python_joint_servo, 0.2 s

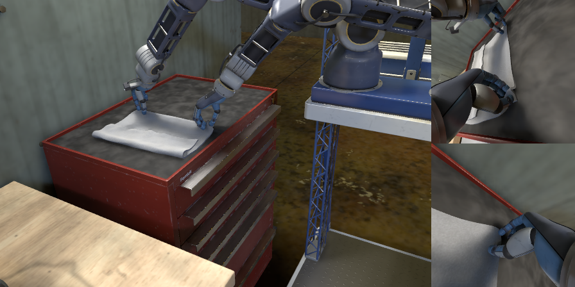R joints 65 65 -14 79 128 -18 -84, 333 -775 15, 0 0 -100, -43 -90 0, 16, tips 12 19 105, 13 58 106, 5 36 62, -9 34 55. L joints -57 71 40 82 -109 37 96, 330 -511 14, 0 0 -100, -48 88 0, 9, tips 14 -32 102, 18 -52 104, 3 -55 104, -11 -53 102. Torso joints 730. Camera 1227 69 518, -75 -46 -47, -51 86 -4
right.servo_j([1.126, 1.130, -0.241, 1.376, 2.226, -0.307, -1.471])
right.gripper.move(0.016)
right.move_thumb(0.012, 0.019, 0.105)
right.move_index(0.013, 0.058, 0.106)
right.move_middle(0.005, 0.036, 0.062)
right.move_ring(-0.009, 0.034, 0.055)
left.servo_j([-0.994, 1.235, 0.691, 1.429, -1.902, 0.644, 1.680])
left.gripper.move(0.009)
left.move_thumb(0.014, -0.032, 0.102)
left.move_index(0.018, -0.052, 0.104)
left.move_middle(0.003, -0.055, 0.104)
left.move_ring(-0.011, -0.053, 0.102)
torso.move(0.730)

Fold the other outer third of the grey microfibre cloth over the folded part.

right.servo_j([1.116, 1.135, -0.251, 1.381, 2.224, -0.301, -1.457])
right.gripper.move(0.006)
right.move_thumb(0.012, 0.027, 0.104)
right.move_index(0.013, 0.052, 0.106)
right.move_middle(0.005, 0.037, 0.062)
left.servo_j([-0.995, 1.240, 0.689, 1.422, -1.899, 0.640, 1.674])
left.gripper.move(0.000)
left.move_thumb(0.017, -0.057, 0.089)
left.move_index(0.017, -0.035, 0.098)
left.move_middle(0.004, -0.045, 0.101)
left.move_ring(-0.011, -0.051, 0.102)
